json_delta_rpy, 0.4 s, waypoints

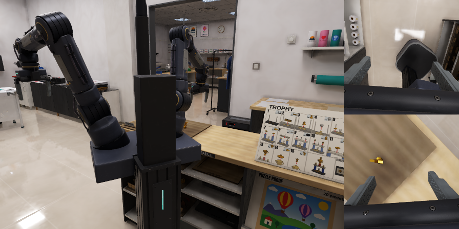R 324 -486 1069, 21 -4 -98, -20 -98 0, 94. L 277 440 1184, 0 0 -100, 50 -86 0, 110. Base. Camera -874 255 1361, 88 -40 -27, -41 -91 0

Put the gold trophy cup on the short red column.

{"right": {"position": {"x": 85.2, "y": 60.9, "z": -12.4}, "rotation": {"roll": 0.6, "pitch": 3.1, "yaw": 28.2}}, "left": {"position": {"x": 0.6, "y": 0.2, "z": -0.3}}, "base": {"forward": 0.0, "left": -0.1, "turn_left": 0.0}}
